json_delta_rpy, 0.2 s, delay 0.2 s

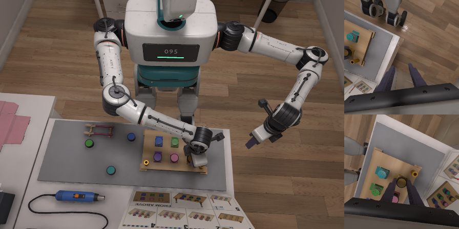R 467 95 58, 1 -1 -100, 98 19 0, 36. L 417 350 130, 0 0 -100, -50 87 0, 49. Base. Camera 706 -34 989, -43 5 -90, 2 100 5

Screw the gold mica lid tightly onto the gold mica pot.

{"right": {"position": {"x": -0.4, "y": -0.1, "z": -0.2}, "rotation": {"roll": 0.5, "pitch": -0.4, "yaw": -25.2}, "grip": 0.22}}
